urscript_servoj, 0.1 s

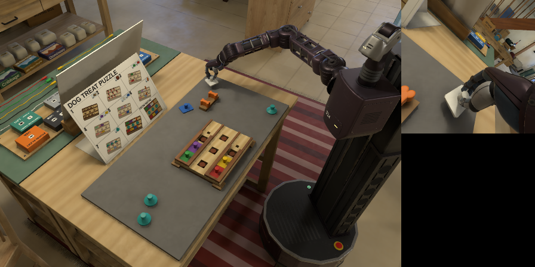R joints 68 83 -82 85 55 -56 63, 452 -535 69, 0 0 -100, 68 -73 0, 11, tips 12 26 104, 21 49 106, 5 50 105, -8 34 53, -18 33 48. Torso joints 630. Base. Camera 783 797 1120, -14 -67 -73, -98 20 0
servoj([1.1926, 1.4466, -1.4311, 1.4915, 0.9649, -0.9718, 1.1078])
rq_move(220)
set_thumb([0.012, 0.026, 0.104])
set_index([0.021, 0.049, 0.106])
set_middle([0.005, 0.050, 0.105])
set_ring([-0.008, 0.034, 0.053])
set_little([-0.018, 0.033, 0.048])
set_torso([0.630])
set_base([0.000, 0.000, 0.0000])

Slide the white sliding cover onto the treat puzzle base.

servoj([1.2164, 1.4798, -1.4028, 1.5489, 1.0354, -0.9445, 0.9336])
rq_move(255)
set_thumb([0.014, 0.040, 0.100])
set_index([0.018, 0.039, 0.102])
set_middle([0.005, 0.043, 0.102])
set_ring([-0.008, 0.034, 0.052])
set_little([-0.017, 0.033, 0.047])
